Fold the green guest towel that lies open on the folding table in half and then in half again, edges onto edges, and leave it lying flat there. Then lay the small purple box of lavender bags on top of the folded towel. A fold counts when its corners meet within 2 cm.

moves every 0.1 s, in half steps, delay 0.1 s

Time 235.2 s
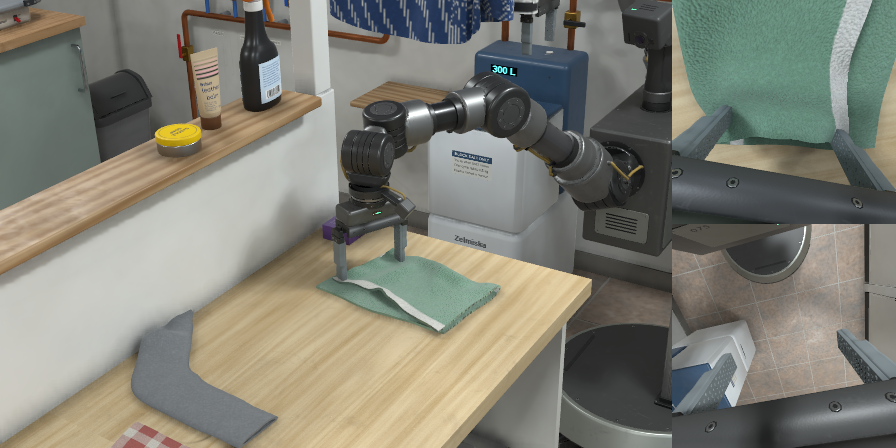C526 R604667812500600500444500417110e658631849 L504714647499600499413499450109e563656694

L504490501502502499500
L493474489501494498490
L477474475499486498500
L463482464500480500460
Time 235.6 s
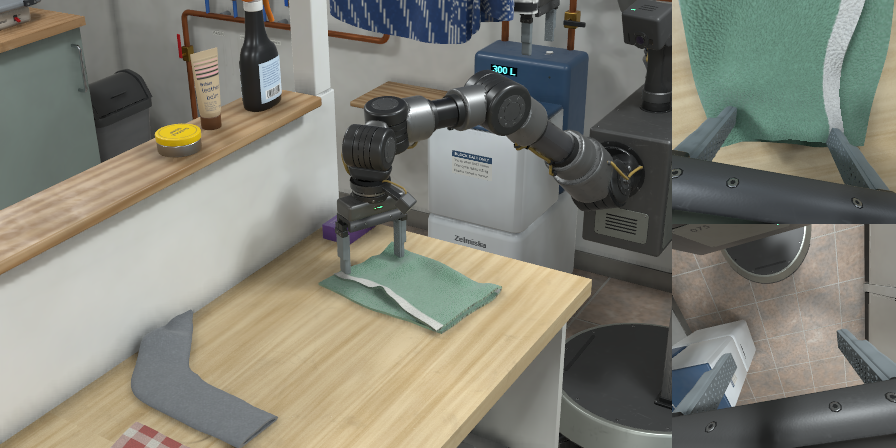C526 R604667812500600500444500417110e658631849 L504710647500600499414500449099e563656694

L460490461500476500460
L465494464500478500460e458604451
L482498478500488500500e479570462
L497498490e495528483
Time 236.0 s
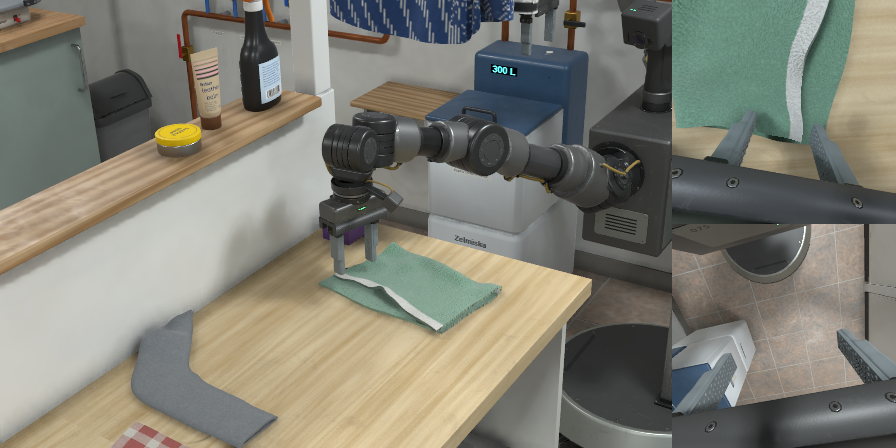C526 R603667811500600500444500417110e658631849 L497708639500600499422500437059e553673688

hold
hold
hold
hold
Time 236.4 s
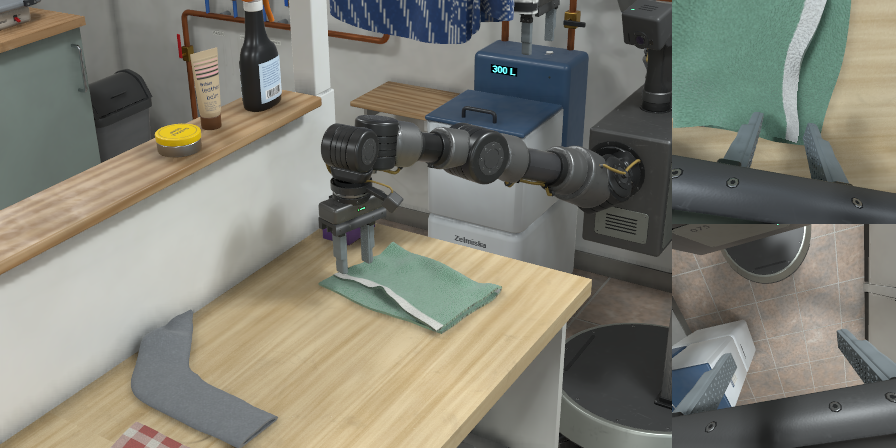C526 R604667812500600500444500417110e658631849 L497708639500600499423500437045e553677686

hold
hold
hold
L496504499507490504496e505510486
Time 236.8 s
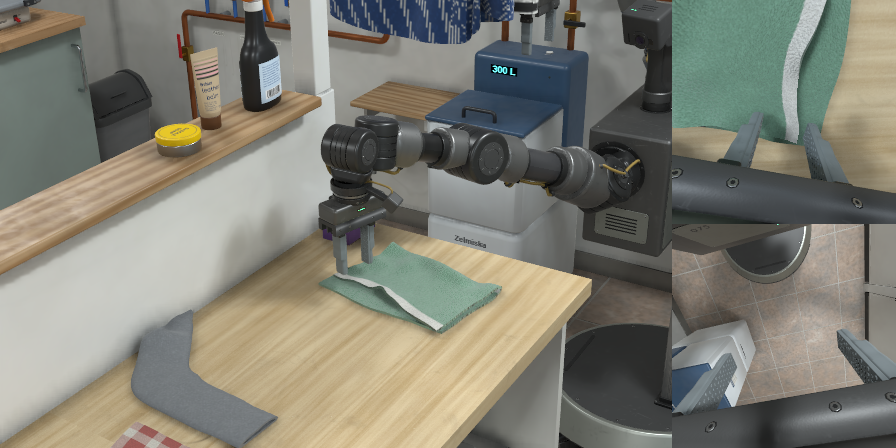C526 R604667812500600500444500417110e658631849 L497708639500600499423500437045e553677686

L491506496513480509492
L490506492516476512500e510522468
L490508492516476512497e516510475
L493514496513482511500
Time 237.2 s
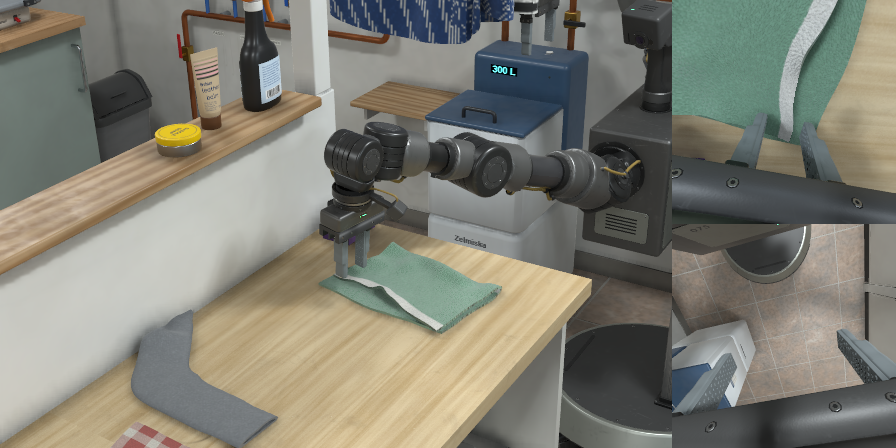C526 R603667811500600500444500417110e658631849 L495710638492599509433501425035e555680681

L496520499508488508500
L498514501
L500504500501498502500
L502500499500498500500
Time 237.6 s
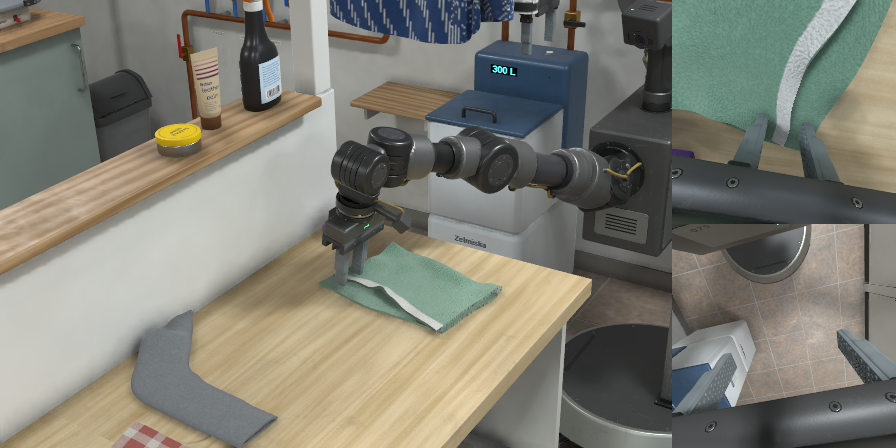C526 R604667812500600500444500417110e658631849 L494712638488598512437502422035e556678681

hold
hold
L500504500
L500506500502502499500
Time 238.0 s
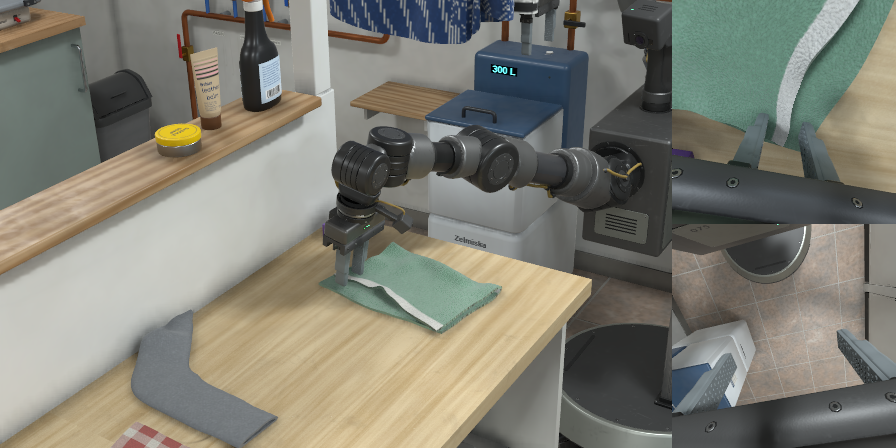C526 R604667812500600500444500417110e658631849 L494712637488598512438502422035e557677681

L500506500
L500504500499500498496
L502502501
L503502503500500500490
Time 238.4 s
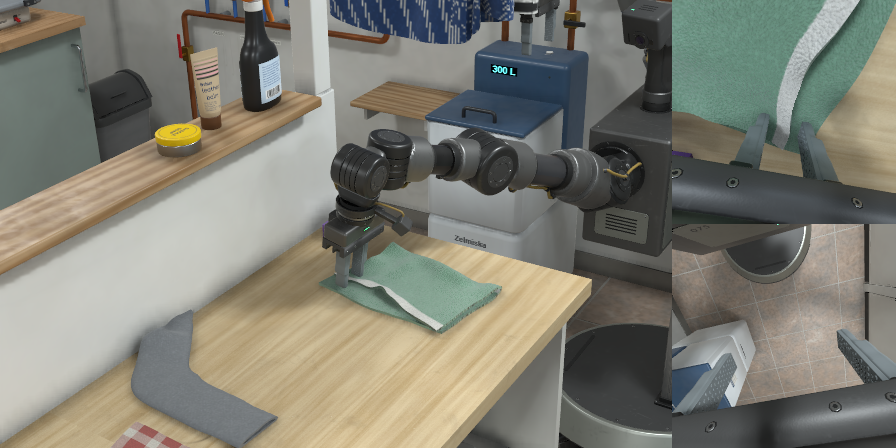C526 R604667812500600500444500417110e658631849 L494713638489599513438503422031e556678680

L504502505
L504502505500500500495
L505500505
L504500505500500500493
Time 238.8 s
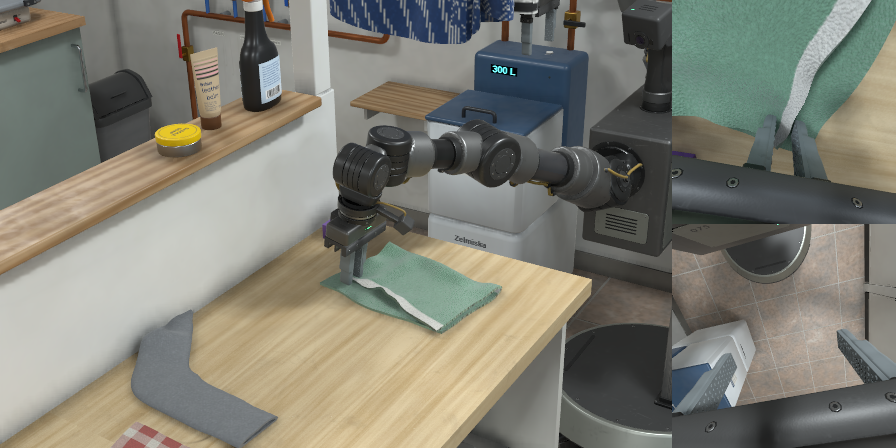C526 R604667812500600500444500417110e658631849 L495713639488598513438503422019e557675681

L504502505
L506502507500500500495
L506500507
L505502505
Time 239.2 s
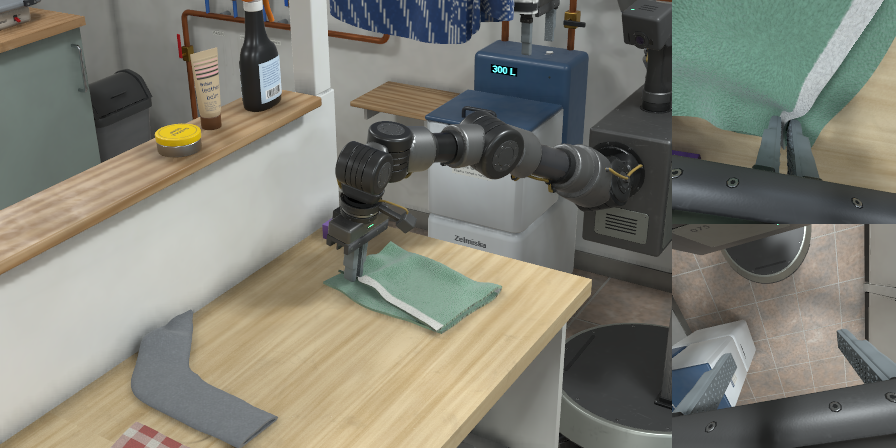C526 R604667812500600500444500417110e658631849 L496713640488598513438503422007e559670683

L503504503
L504504505500500500495
hold
hold
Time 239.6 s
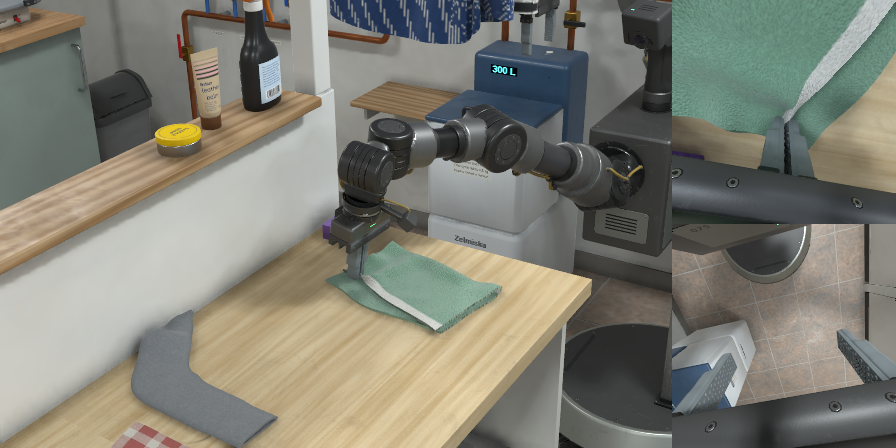C526 R604667812500600500444500417110e658631849 L497713641488598513438503422003e560669683

hold
L497492497497502503500
L495480495491504506500
L490476492488506509500
L487476489487508512500
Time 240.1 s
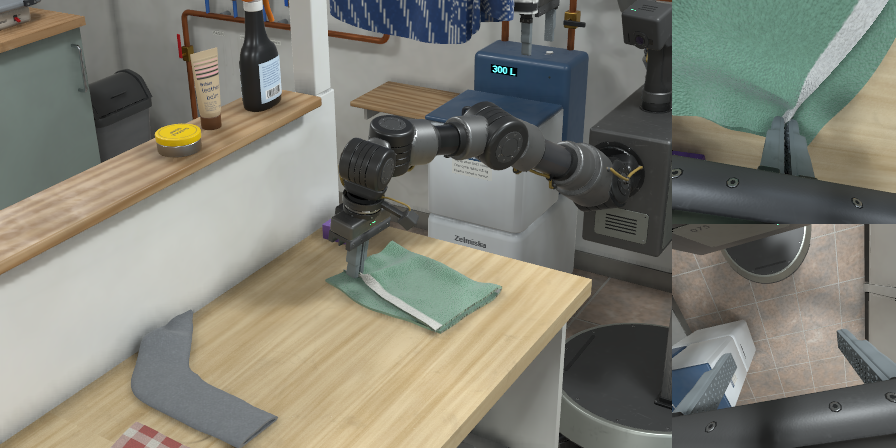C526 R604667811500600500444500417110e658631849 L496712640486598511437500423003e561667684

L484480486485510514500
L483484484485510514500
L489490489490508509500
hold
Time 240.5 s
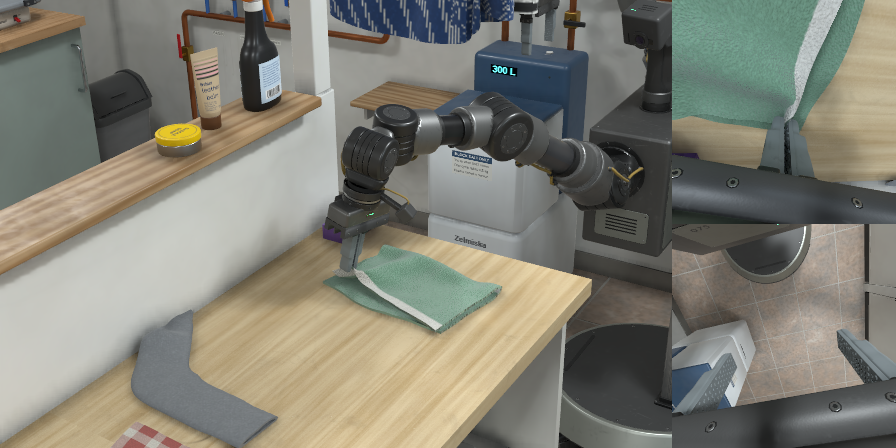C526 R604667812500600500444500417110e658631849 L493708638478598502432486428003e564663685

hold
hold
hold
L490500501494500502500
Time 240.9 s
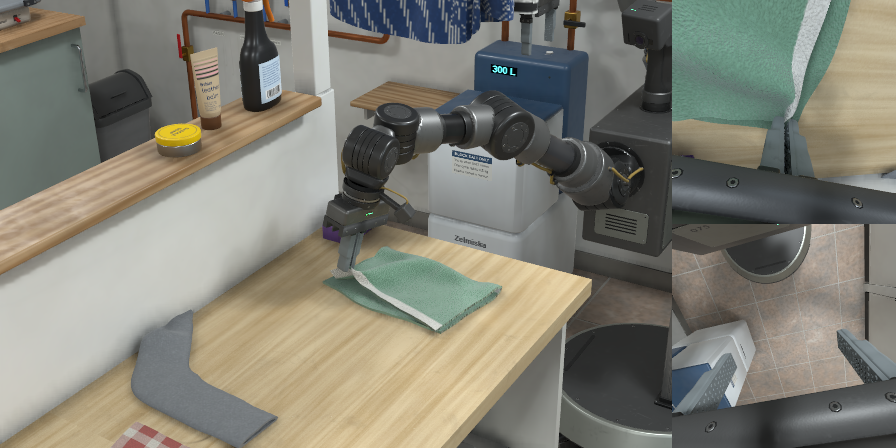C526 R604667812500600500444500417110e658631849 L493707637477597501431484429003e564663685

L477502500486500504500
L471502500485502504500
L473502499485502504500
L482510496488502503500
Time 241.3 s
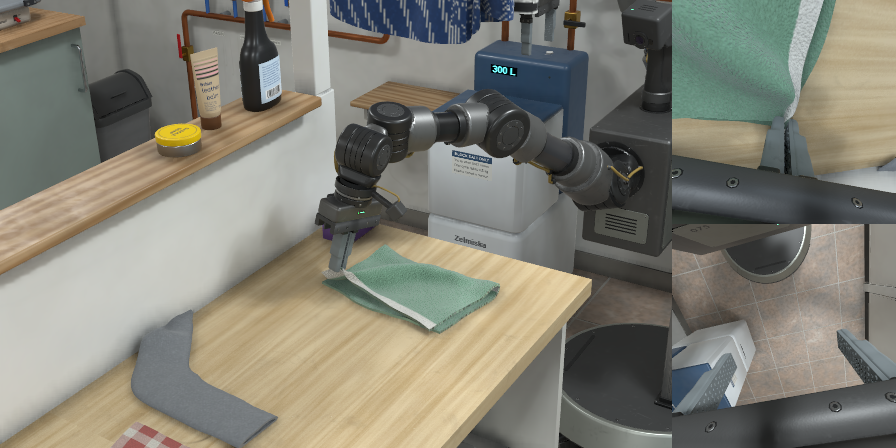C526 R604667812500600500444500417110e658631849 L488708637475597493431477431003e562663687

L493518496492500500500
L504520493497500497500
L511518493501500496500
L509512495
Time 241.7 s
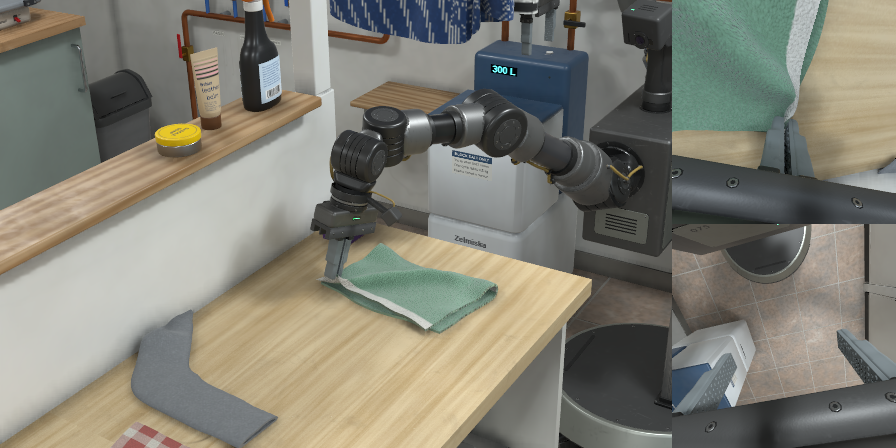C526 R604667812500600500444500417110e658631849 L487712635476596489431475432003e561663688

hold
hold
hold
L500502500
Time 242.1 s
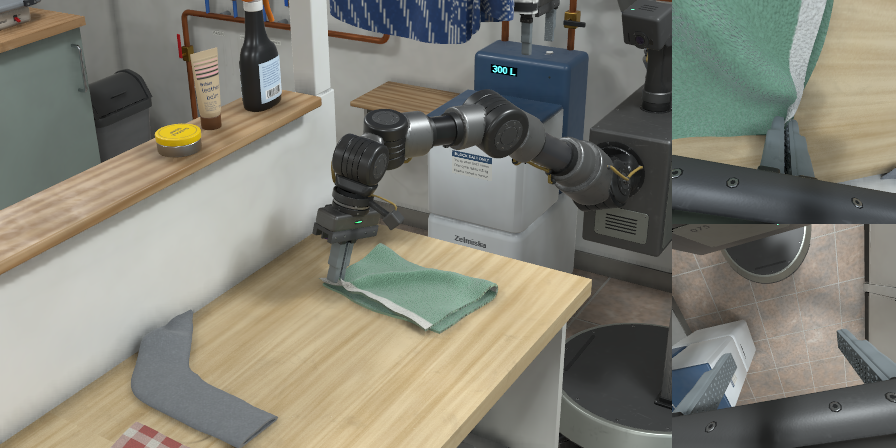C526 R604667812500600500444500417110e658631849 L488712635476597489431476432003e561663687

hold
hold
L497500497500500500510
L494500493501500498521
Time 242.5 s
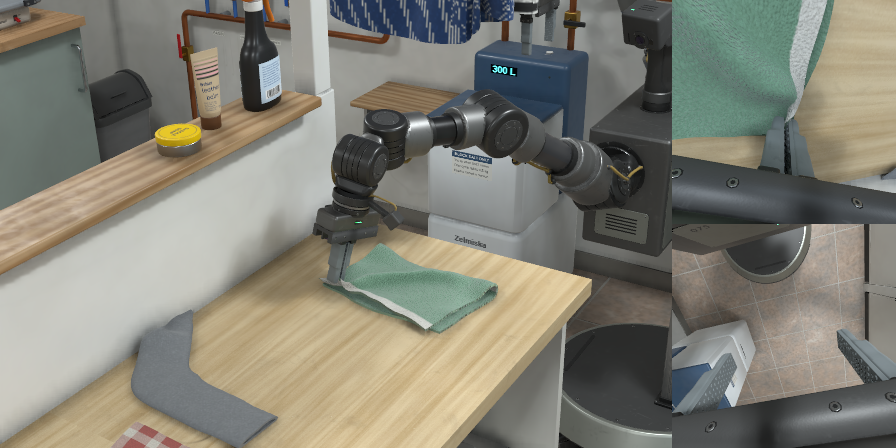C526 R604667812500600500444500417110e658631849 L488712635476597489431476432003e561663687

L491500490
L489500491500500500526
L492498494
L495496495
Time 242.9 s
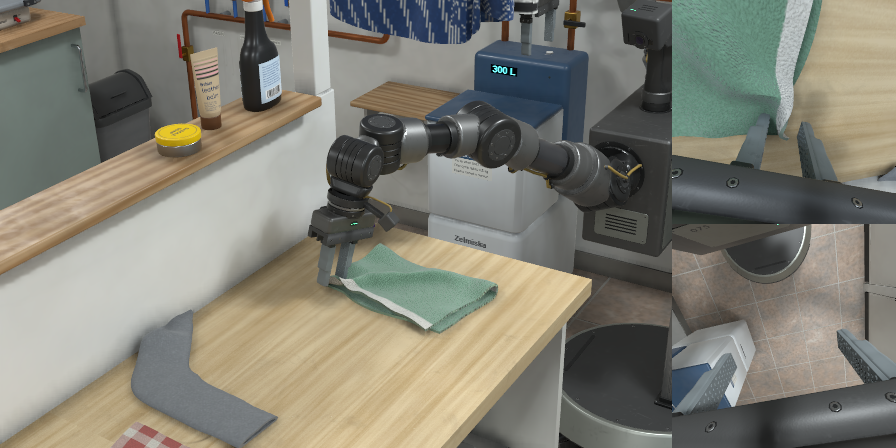C526 R604667812500600500444500417110e658631849 L486712633477597490431476432032e558668687

L495490495
L497482497
L504472501
L512466505500500500503
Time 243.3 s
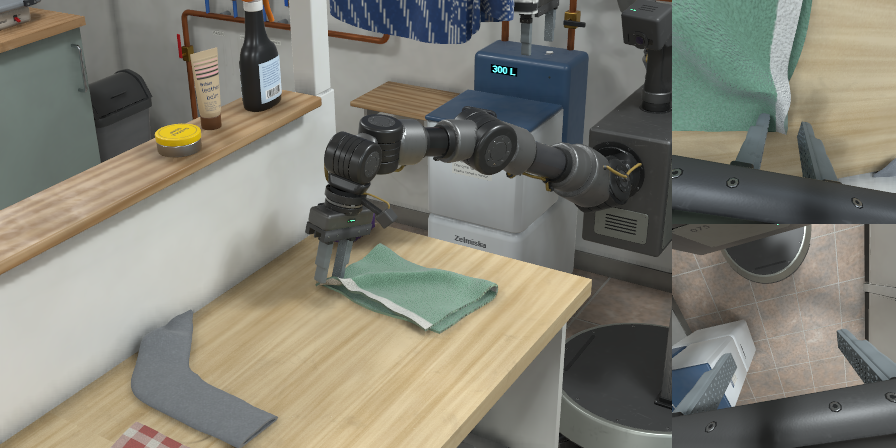C526 R603667811500600500444500417110e658631849 L485709633477597490431476432032e557671686

L518464505
L518470505
L513482503
hold
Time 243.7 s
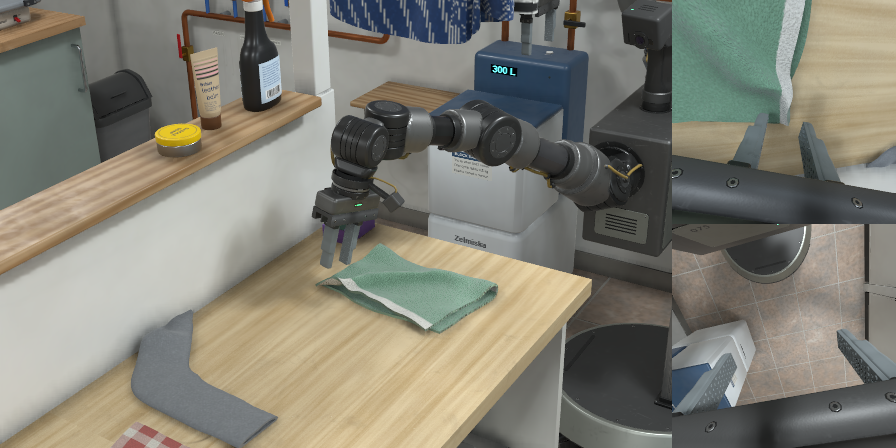C526 R604667812500600500444500417110e658631849 L489703634477597490431476432035e558667687

hold
hold
hold
hold
hold
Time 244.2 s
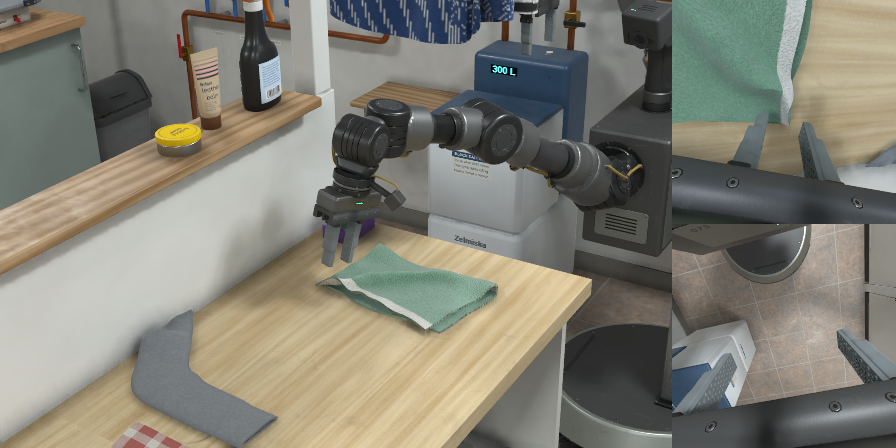C526 R604667812500600500444500417110e658631849 L489703634477597490431477432035e559666687

L517498485496504495500
L535498470491506488500
L552496457487508483500
L561496450486510479500
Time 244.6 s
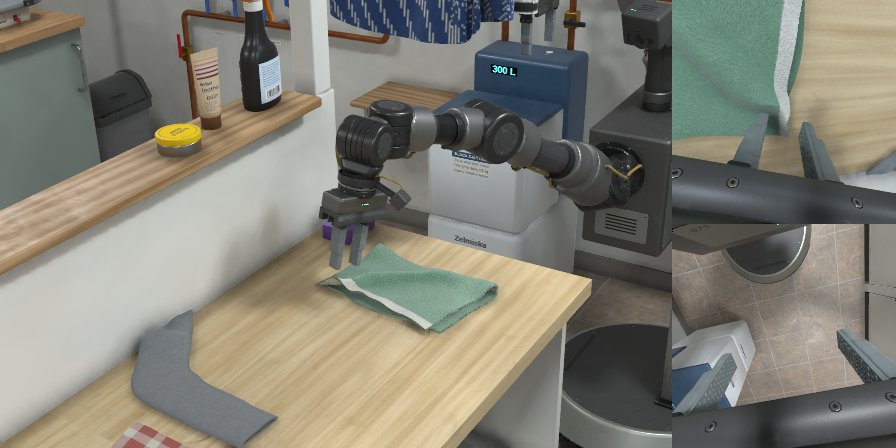C526 R604667812500600500444500417110e658631849 L495703628484598485426478436035e560666687

L566498445485510477500
L565502441485510477500
L560508440487510476500
L558514441488510478500
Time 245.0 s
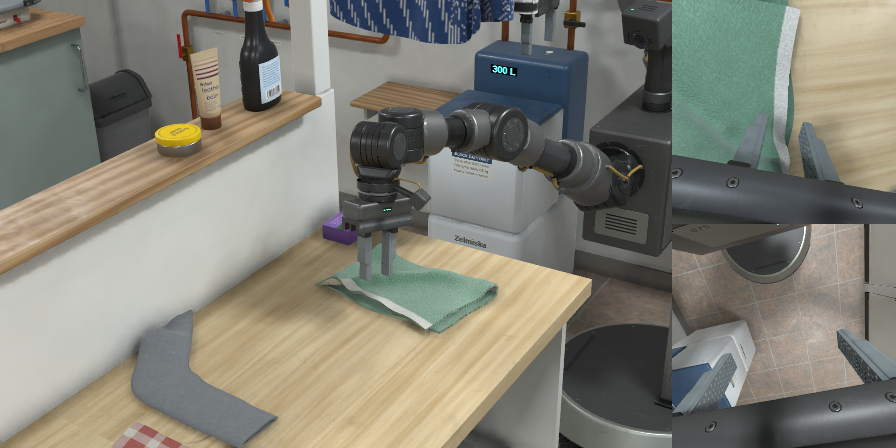C526 R604667812500600500444500417110e658631849 L507703618497597478420484443035e561666685

L555518442488510480500
L553516442488508480500
L545514451489508484500
L533512462492506488500
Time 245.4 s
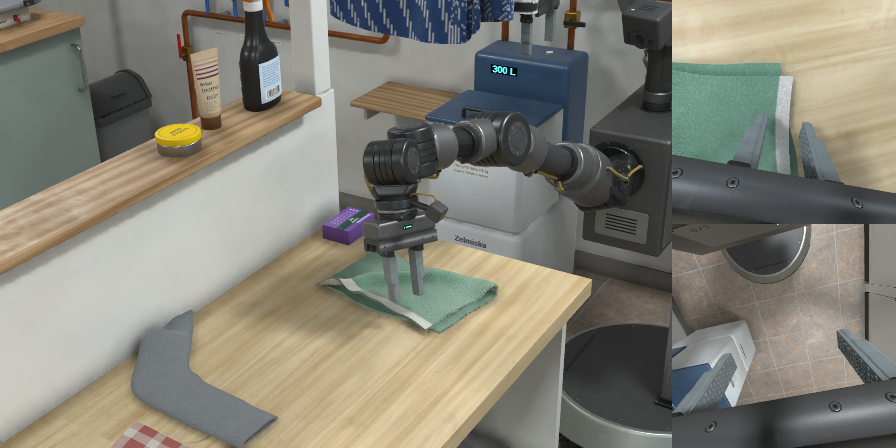C526 R604667812500600500444500417110e658631849 L518706606509595470414492449035e562668681

L519506480496504493500
hold
hold
hold
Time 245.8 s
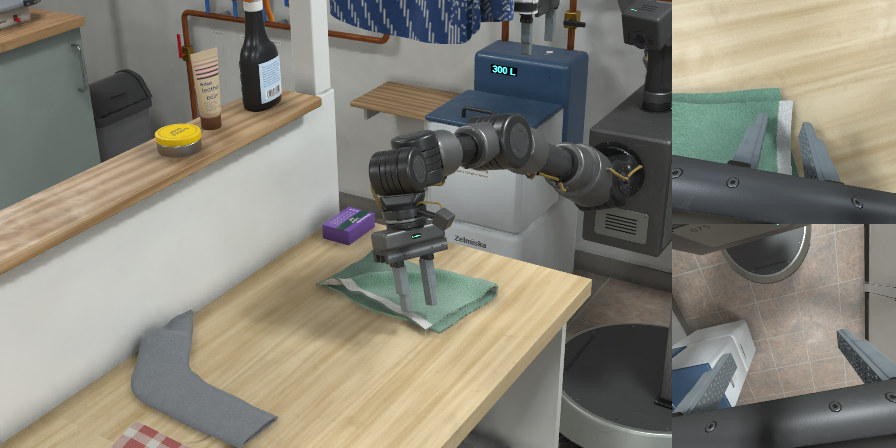C526 R604667812500600500444500417110e658631849 L522707602512594468413495452035e563669680

hold
L497508490501498496500
L495516481502498493497
L498524484504498493500
L502524493504500493500
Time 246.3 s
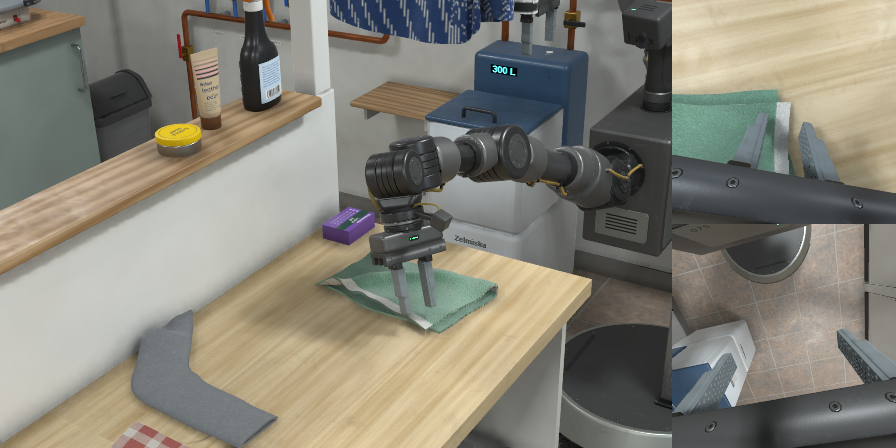C526 R604667812500600500444500417110e658631849 L521708601515594468413497451032e561677676

L505514503503500495500
L503510503503500495500e508524483
L501506502
L501508498502500499495
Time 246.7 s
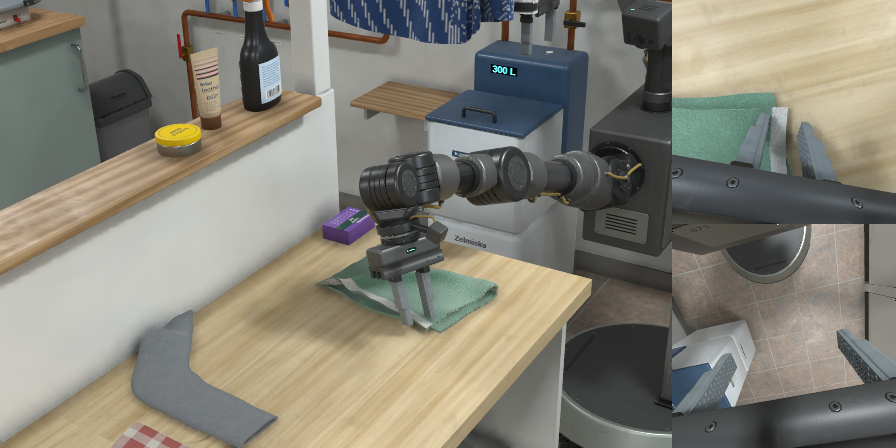C526 R604667812500600500444500417110e658631849 L522712600519594471413502451032e562684670

L502502499
L503500503500500500490
L505502503
L504502501500500500495
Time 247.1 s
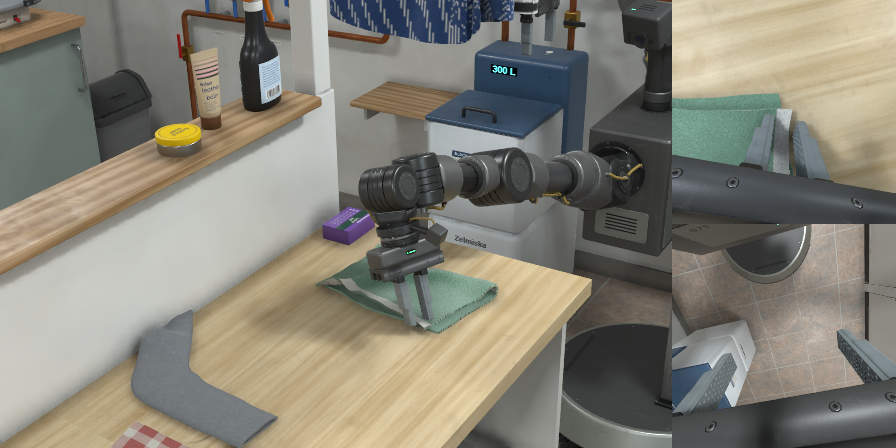C526 R604667812500600500444500417110e658631849 L522713600519594471413503451022e562682672

L505500503
L505500503500500500494
L507502502
L507502502500500500496
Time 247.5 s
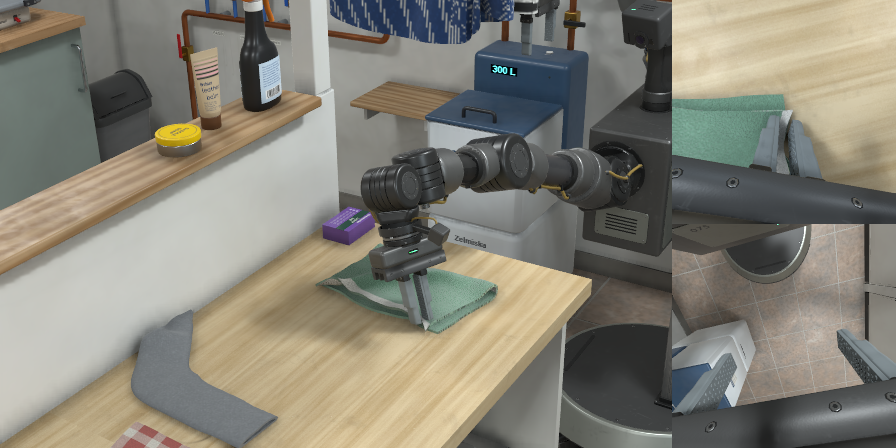C526 R604667812500600500444500417110e658631849 L523713601519594471413503451012e562677675

L507500502
L507502504
hold
L505502503
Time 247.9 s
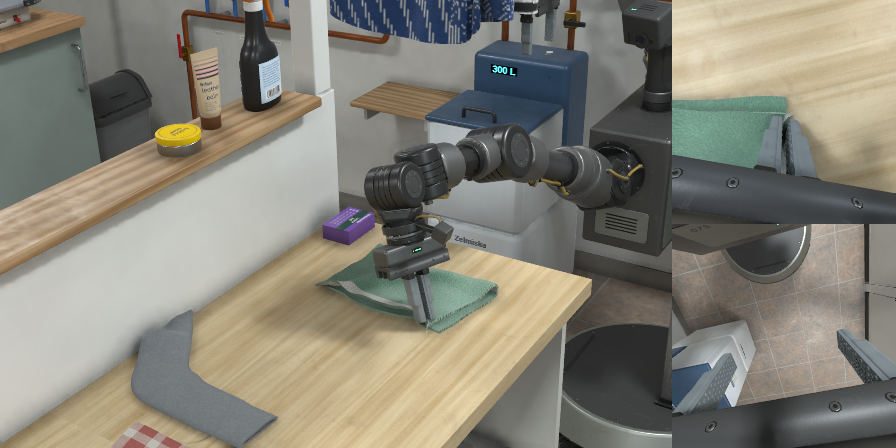C526 R604667812500600500444500417110e658631849 L524713601519594471413503451007e562673677

L504502501500500500495
L502502501
hold
hold
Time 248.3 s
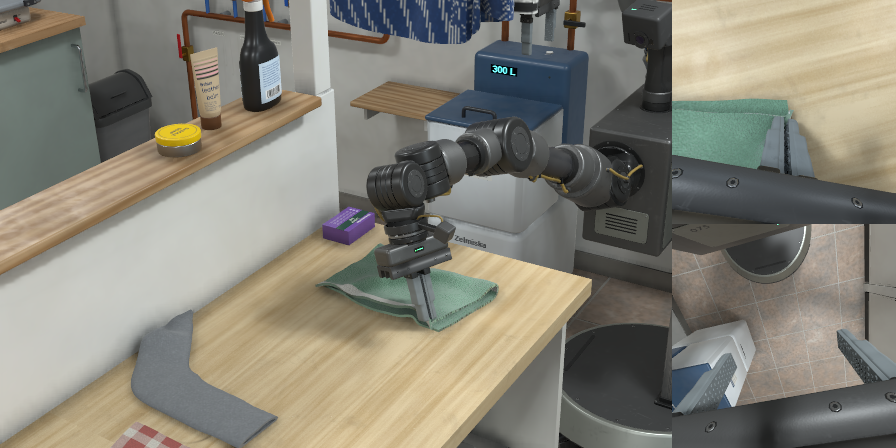C526 R604667812500600500444500417110e658631849 L525713602519594471413503451003e563671678

hold
L499496498498494507500
L501492498495490512500
L505490496493492512500
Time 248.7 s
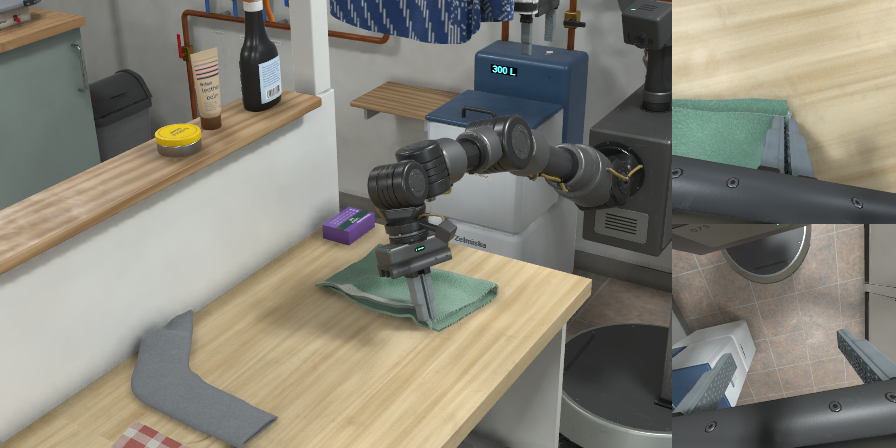C526 R604667812500600500444500417110e658631849 L525712602517594471414500449003e563670679

L509490494494496510500
L510494491
L509498489499500502500
L508502490
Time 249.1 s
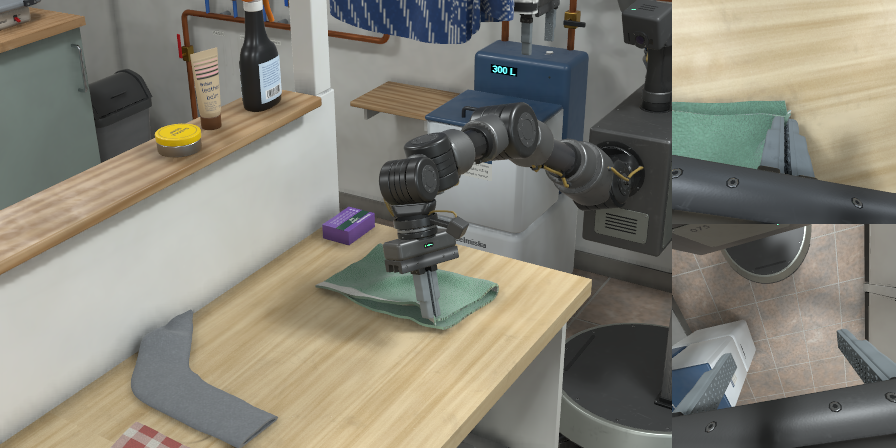C526 R604667812500600500444500417110e658631849 L527711600513594468416493446003e565665681

L508504492
L507506496
L504506499
hold
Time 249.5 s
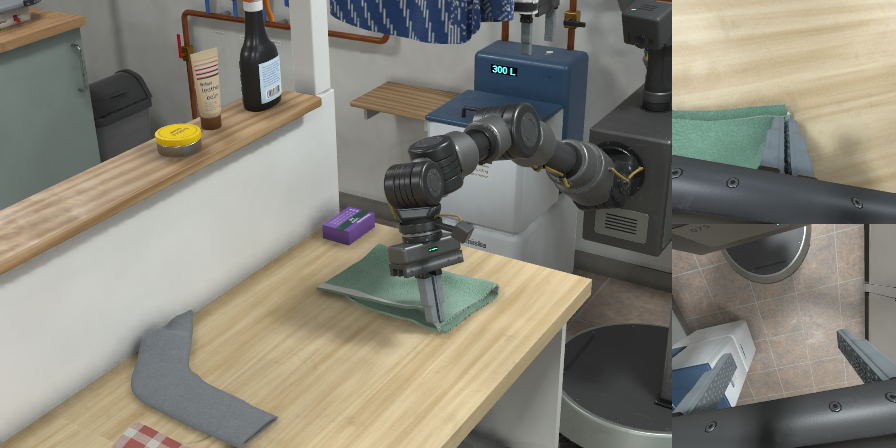C526 R604667812500600500444500417110e658631849 L528712599513594468416493447003e566664680

hold
hold
L500492500499500502500
L500486500497500503500
L502482499497500505500
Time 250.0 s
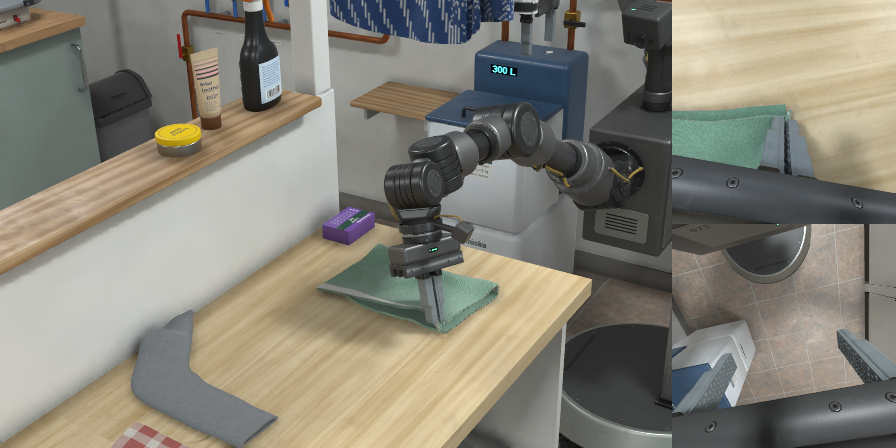C526 R604667812500600500444500417110e658631849 L528712599512594468416493447003e566664680

L502482499497500505500
L506488498
L507494496
L509500495
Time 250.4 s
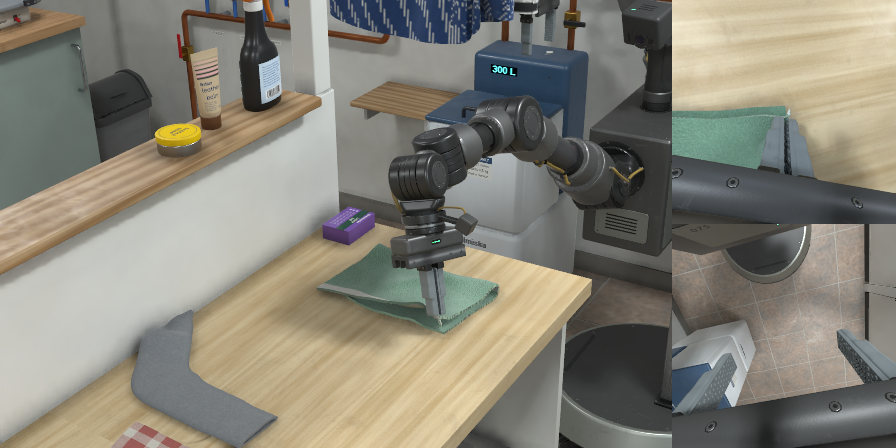C526 R604667812500600500444500417110e658631849 L529709599510593466416489447003e568661681

L509502495
L506502498
hold
hold
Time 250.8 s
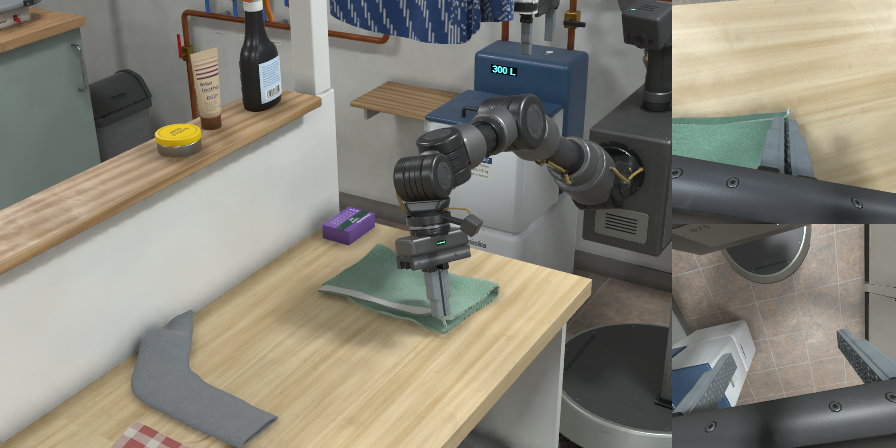C526 R604667812500600500444500417110e658631849 L530709598510593466416489447003e569661681

hold
hold
L503504503501500498500
L506508507503500495500
L508512506
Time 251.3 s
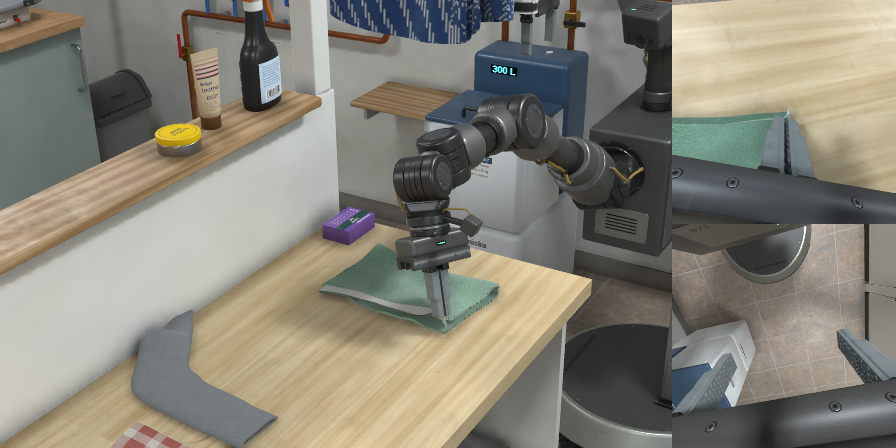C526 R604667812500600500444500417110e658631849 L531709598511594466416491447003e569661681

L508512506501500498500
L505510505501500498500
L501506504501500498510
L496502499500500500500
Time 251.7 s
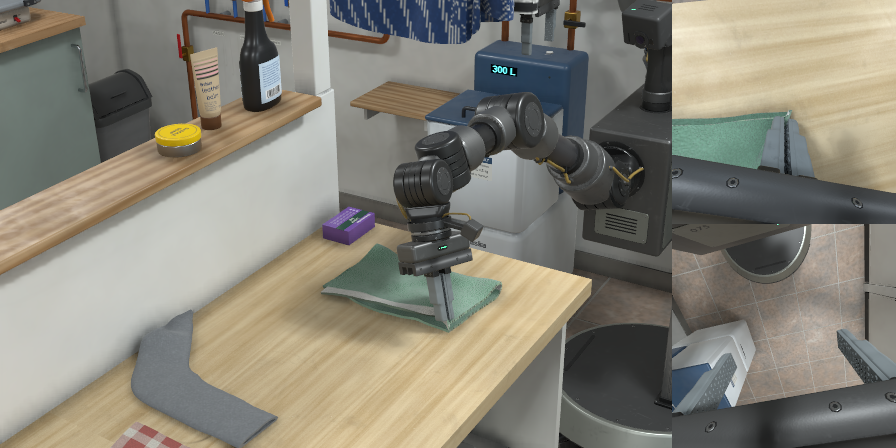C526 R604667812500600500444500417110e658631849 L532712600513594468416493447003e568661682

L493500496500500500522
L490500492
L490500492500500500507
L490498494
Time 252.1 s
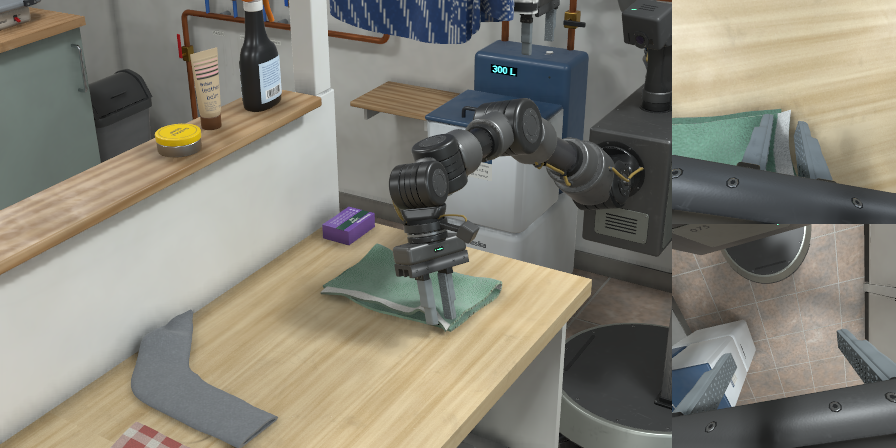C526 R604667812500600500444500417110e658631849 L530712598513594468416493447031e567663681

L493494496
L495486497
L498478501
L505470509
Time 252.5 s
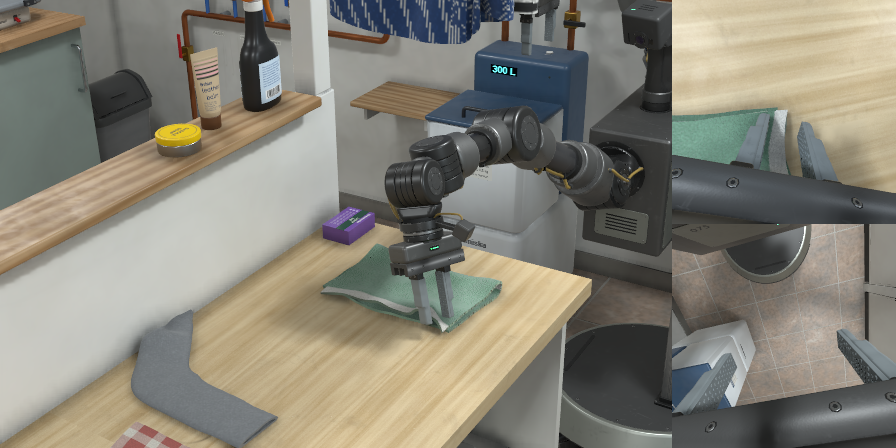C526 R604667811500600500444500417110e658631849 L528710598513594468416493447032e566666679

L512466522
L520470534
L523480537501500498500
L515490525
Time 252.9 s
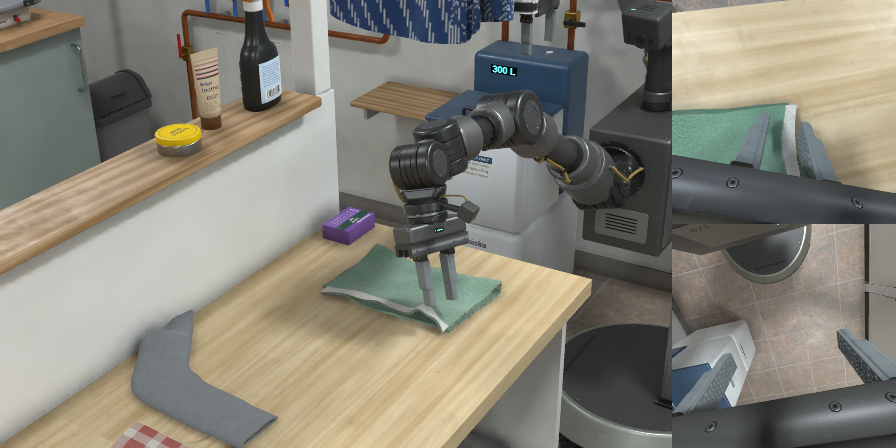C526 R604667812500600500444500417110e658631849 L531704603513594467416493447032e568660683

hold
L500500500
L500500500
hold
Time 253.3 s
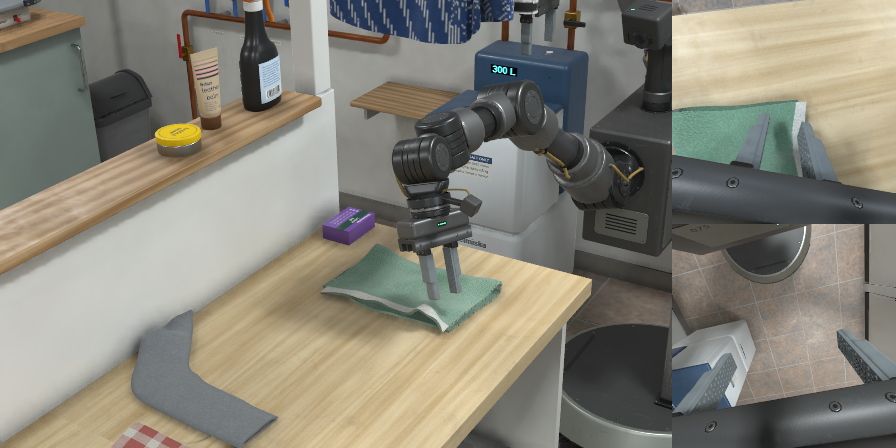C526 R603667811500600500444500417110e658631849 L532704604514594468416495447032e569656686

L504502507502500499493
L513506517503498497500
L520510528503498495486
L523510531501496496500
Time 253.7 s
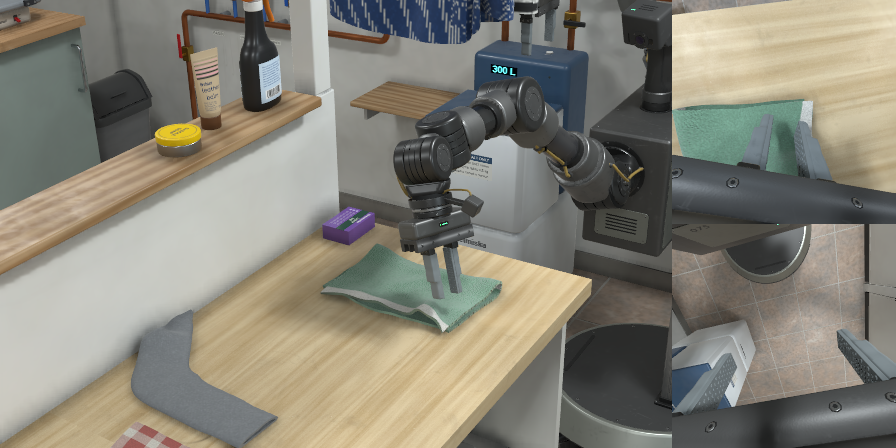C526 R604667811500600500444500417110e658631849 L534705607516594470416496446019e569655687

L523510533501496498492
L523512531503496497500
L522514529503498497500
L520516528
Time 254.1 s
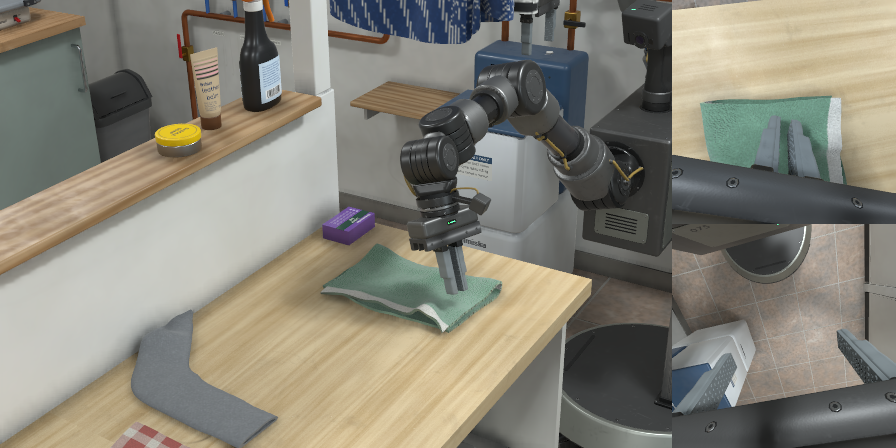C526 R604667812500600500444500417110e658631849 L539708614519594471417499444010e571649695

L522516527501498498500
L522516527
L521512525
L524506527
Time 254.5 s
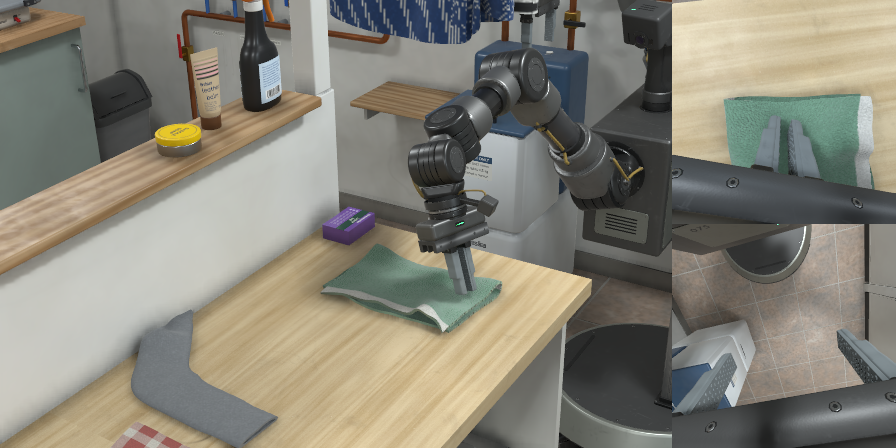C526 R604667812500600500444500417110e658631849 L543711619520594472418500443010e573645700

L526500528
L527500530
L524500529e511482532
L524500527
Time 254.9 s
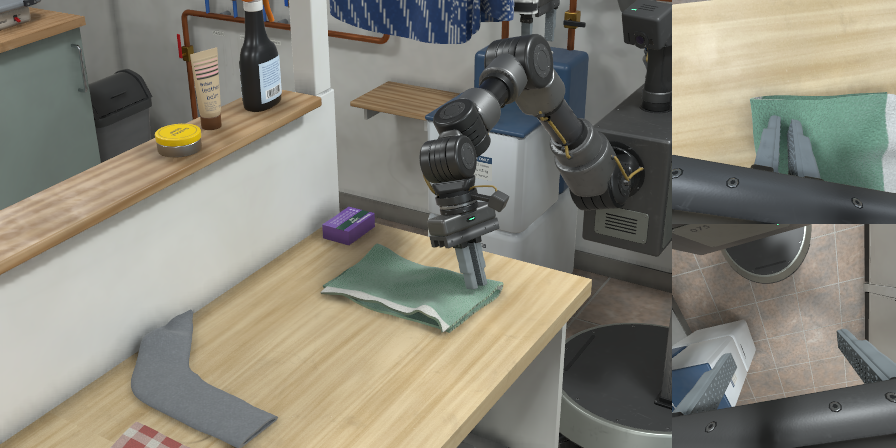C526 R604667812500600500444500417110e658631849 L548711625520594472417500444010e576640706

L516488522
L504466515
L476458513505498503500
L439468519510492508500
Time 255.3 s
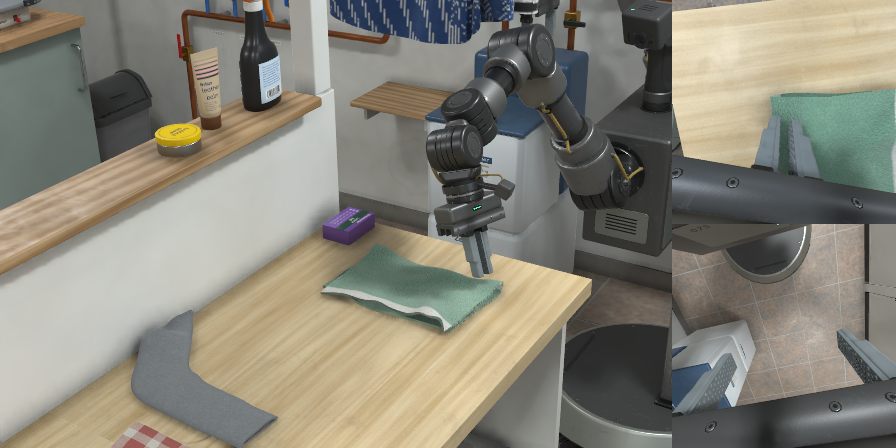C526 R604667812500600500444500417110e658631849 L550707629520594472418500443010e577638710

L409482525515488510500
L397488526516488512500
L398494530516488514500
L402502535516488514500
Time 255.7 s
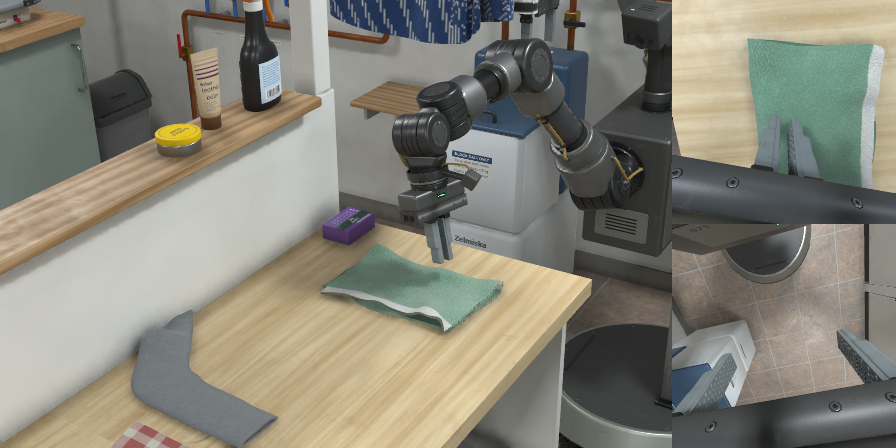C526 R603667811500600500444500417110e658631849 L531703634514598483422500437010e575642703

L403510541516488514500
L404518545516488514500
L414518542516488514500
L429516536514490513500
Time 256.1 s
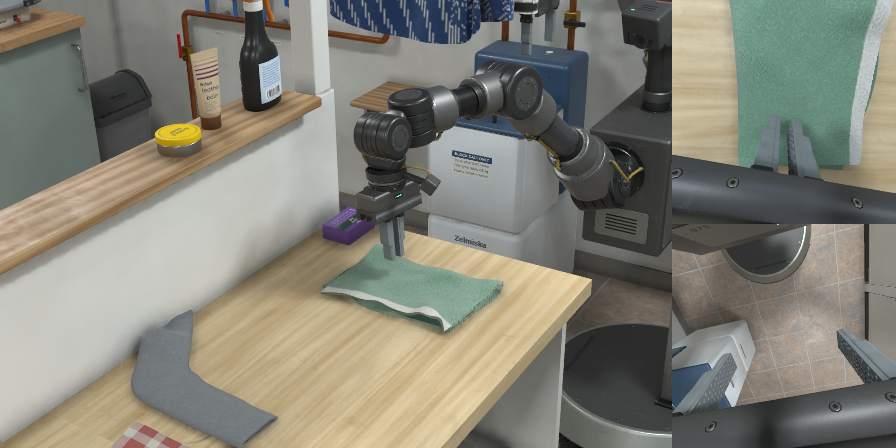C526 R603667812500600500444500417110e658631849 L511705642505600495428500431010e569650696

L452510523508492508500
L478506510
L495502504501500502500
hold
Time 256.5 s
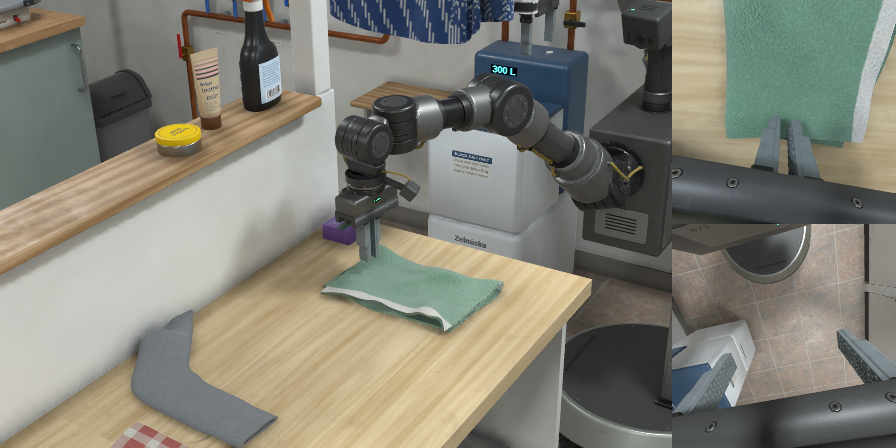C526 R603667812500600500444500417110e658631849 L503707646501600500431501427010e564656693

hold
L502508506
L503518512
L507522517
